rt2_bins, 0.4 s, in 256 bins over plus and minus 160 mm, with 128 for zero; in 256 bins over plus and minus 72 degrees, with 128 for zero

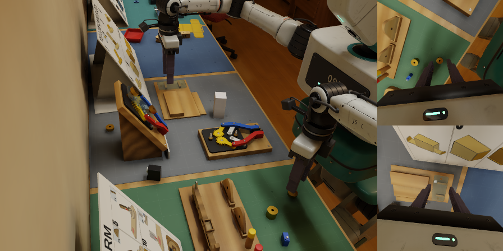R 427 -471 59, 0 0 -100, -14 -99 0, 60. L 283 112 56, 1 0 -100, -89 -45 -1, 44. Base. Camera 780 531 700, -31 -71 -64, -93 37 5

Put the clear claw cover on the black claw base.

0 128 127 123 128 128 128 136 128 128 128 128 128 128 168 128 128 128
